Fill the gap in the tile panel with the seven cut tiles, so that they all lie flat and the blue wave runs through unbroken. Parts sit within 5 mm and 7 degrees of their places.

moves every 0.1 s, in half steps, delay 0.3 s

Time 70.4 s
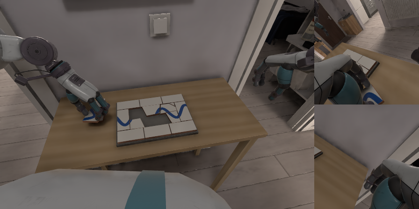C546 R594593365500600500482500598056t521520653i530596655m506596655e610488239 L437611356498600499401498515037t522469653i530413654m506410655e312521328

L533504507501454498500e521488515
L533500507502454499500
L534496509504454499500
L538502508502450499500
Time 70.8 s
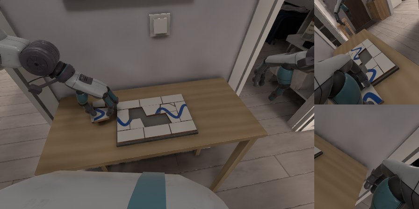C546 R594593365500600500482500598056t521520653i530596655m506596655e610488239 L444612358499600499402499478037t522469653i530413654m506410655e316516331

L541502511502444499500
L545500512502440499500e545542539
L551500516504432501500e572540552
L560500518504422501500e600536564
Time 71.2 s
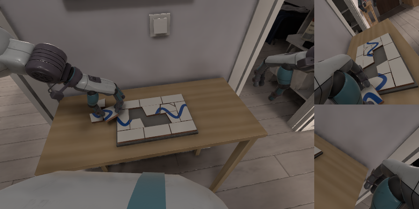C546 R594593365500600500482500598056t521520653i530596655m506596655e610488239 L452611360499600498418498443037t522469653i530413654m506410655e322521336

L563500517504418501500e622534568
L561500517502418501500e638528564
L559502516502422501500e639522555
L552506514503430503500e630526543
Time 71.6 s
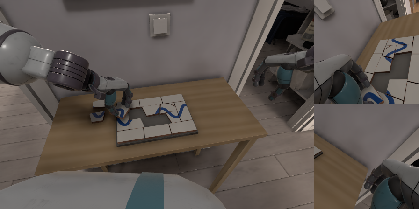C546 R594593365500600500482500598056t521520653i530596655m506596655e609488239 L464611364500600499461499408037t522468653i530413654m506410655e341529349

L538512510503450503500e598526527
L524516503503470503500
L511514501502486501500
L502510501
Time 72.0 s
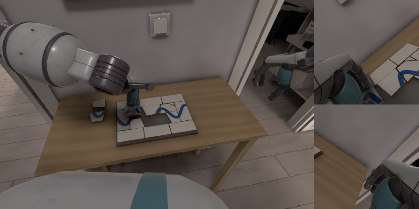C546 R594593365500600500482500598056t521520653i530596655m506596655e609488239 L475613367501600499510499401037t522468653i530413654m506410655e366535358

L500506500
hold
hold
hold
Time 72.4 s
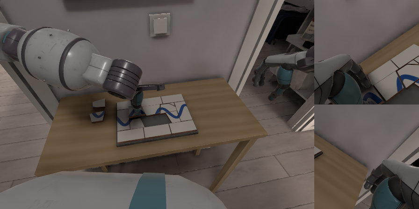C546 R594593365500600500482500598056t521520653i530596655m506596655e609488238 L476615367500600500517500401037t522468653i530413654m506410655e370537358

L500500500
L500500500500498500500
L502502499500496500500
hold
L500504500
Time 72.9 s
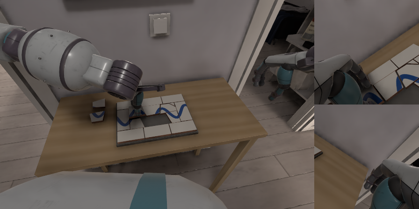C546 R594593365500600500482500598056t521520653i530596655m506596655e609488238 L476615367500600500517500401037t522468653i530413654m506410655e370537358

L500508500
L500510500
L501510502
hold
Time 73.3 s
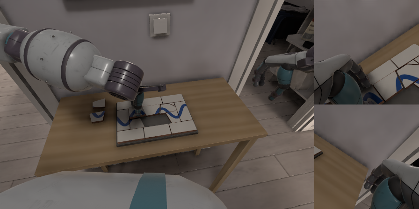C546 R594593365500600500482500598056t521520653i530596655m506596655e609488238 L477616367500600500518500402037t522468653i530413654m506410655e370538358

L500502500
hold
hold
Lt501491498i499504499m500505498
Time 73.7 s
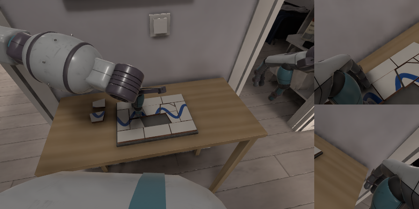C546 R594593365500600500482500598056t521520653i530596655m506596655e609488238 L477618367500600500518500402037t522468653i530413654m506410655e371539358

L500498500t500499499i500499500m500501499
Lt500508500i500493500m500496499
L500496500t500511501i500491501m500495500
L500490500m500495501
L498484501
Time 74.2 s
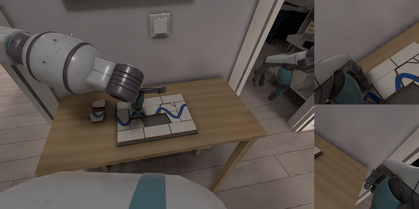C546 R594593365500600500482500598056t521520653i530596655m506596655e609488238 L477617367500600500518500402039t522469652i530412654m506409654e371539358

L492478500500498500500t500502500m500499500e496478499
L483474499e487474498
L462476499500498500500
L439486497
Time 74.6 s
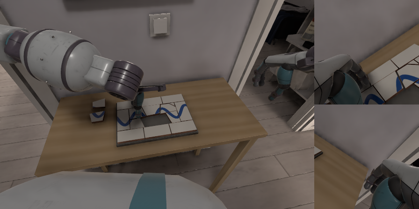C546 R594593365500600500482500598056t521520653i530596655m506596655e609488238 L476614367500600500519500402054t522479654i530405655m506405655e370537358

L420494497500496500500e425490478
L409498496498494501500e417490472
L405500495e408496465
L407500494500496500500e409498460
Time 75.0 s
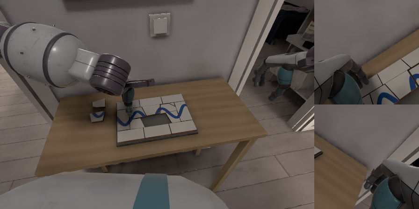C546 R594593365500600500482500598056t521520653i530596655m506596655e610489238 L464611367500600501521500402055t522480653i530404655m506404654e358534355

L411502495500494500500e413492459
L419506495
L443512498
L466516499501498502500
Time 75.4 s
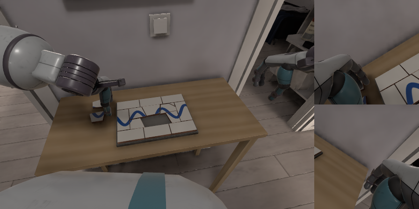C546 R594593365500600500482500598056t521520653i530596655m506596655e610488238 L443611366501600500524500403055t522480653i530404655m506404654e337533347

L485514500
L498510501
L500506500
hold
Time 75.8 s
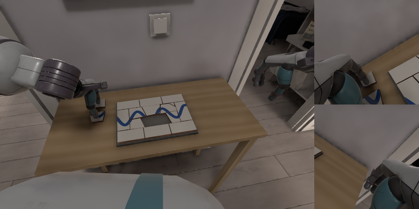C546 R594593365500600500482500598056t521520653i530596655m506596655e610488238 L434613365500600500525500403055t522480653i530404655m506404654e329534342

hold
hold
L503510497
L505522496498498501500e506506507
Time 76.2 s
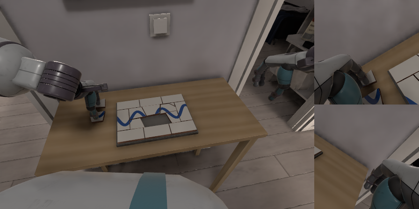C546 R594593365500600500482500598056t521520653i530596655m506596655e610488238 L434614365500600500525501403055t522480653i530404655m506404654e329535342

L503530497
L504528499
L501524498
L500518500
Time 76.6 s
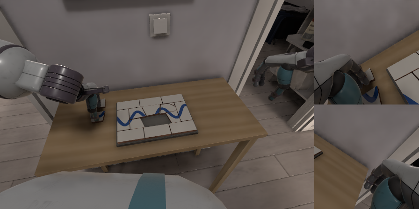C546 R594593365500600500482500598056t521520653i530596655m506596655e609488238 L435618365499600500526500403055t522480653i530404655m506404654e330536343

hold
L498502501
hold
hold
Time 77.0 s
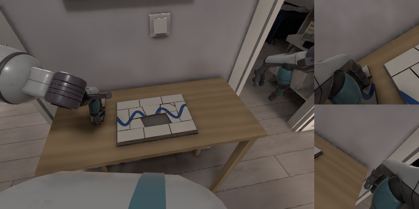C546 R594593365500600500482500598056t521520653i530596655m506596655e609488238 L435622365499600500526500404055t522480653i530404655m506404654e331539343

Lt500497500i500502500m500502500
Lt500494500i500506500m500505500
hold
Lt500495500i500506500m500505500
Lt500496500i500506500m500505500
